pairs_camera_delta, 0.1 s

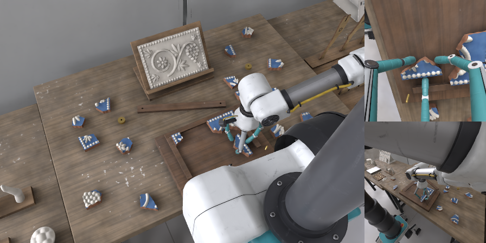R 196 77 1088, 0 55 84, 20 -82 54, 48, tips 0 -29 199, 25 15 199, -28 16 199. Base. Camera 997, 0 -55 -84

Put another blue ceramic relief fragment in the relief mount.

position x=+0 y=+0 z=+0 grip=+2 thumb thumb_x=+0 thumb_y=-2 thumb_z=+1 index index_x=+2 index_y=+1 index_z=+0 middle middle_x=+1 middle_y=+0 middle_z=+0 | base forward=+0 left=+0 turn_left=+0.0
